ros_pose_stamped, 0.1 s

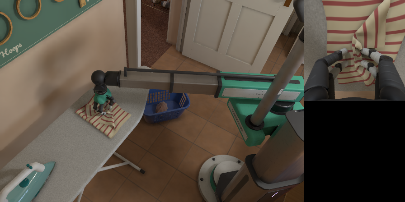R 268 871 902, 0 0 -100, -70 71 0, 32, tips 19 -24 146, 18 24 147, -18 24 147, -18 -24 147. Camera -599 818 2054, 60 -15 -79, -20 -98 3
pose: {position: {x: 0.2678, y: 0.8714, z: 0.9019}, orientation: {x: 0.379, y: -0.925, z: 0.000, w: 0.001}}
gripper: {position: 0.0322}
thumb: {thumb_x: 0.0186, thumb_y: -0.0240, thumb_z: 0.1464}
index: {index_x: 0.0184, index_y: 0.0242, index_z: 0.1469}
middle: {middle_x: -0.0184, middle_y: 0.0242, middle_z: 0.1467}
ring: {ring_x: -0.0184, ring_y: -0.0243, ring_z: 0.1468}

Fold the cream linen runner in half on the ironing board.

pose: {position: {x: 0.2750, y: 0.8644, z: 0.9018}, orientation: {x: 0.379, y: -0.925, z: 0.000, w: 0.001}}
gripper: {position: 0.0319}
thumb: {thumb_x: 0.0186, thumb_y: -0.0239, thumb_z: 0.1464}
index: {index_x: 0.0184, index_y: 0.0240, index_z: 0.1469}
middle: {middle_x: -0.0184, middle_y: 0.0243, middle_z: 0.1466}
ring: {ring_x: -0.0184, ring_y: -0.0243, ring_z: 0.1467}
